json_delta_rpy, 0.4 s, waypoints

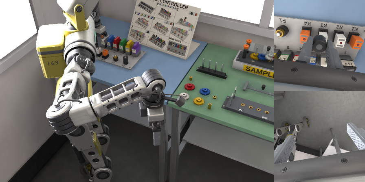R 290 -475 352, 0 0 -100, 0 -100 0, 110. L 96 447 107, 0 0 -100, -75 67 0, 27. Base. Camera 178 -1261 1232, 6 74 -67, 99 -11 -4

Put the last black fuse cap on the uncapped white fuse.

{"right": {"position": {"x": 0.0, "y": 0.0, "z": -0.2}}, "left": {"position": {"x": 55.8, "y": -29.2, "z": -3.5}, "rotation": {"roll": -0.2, "pitch": -0.3, "yaw": -48.2}, "grip": 0.00}, "base": {"forward": 0.1, "left": 0.0, "turn_left": 0.0}}
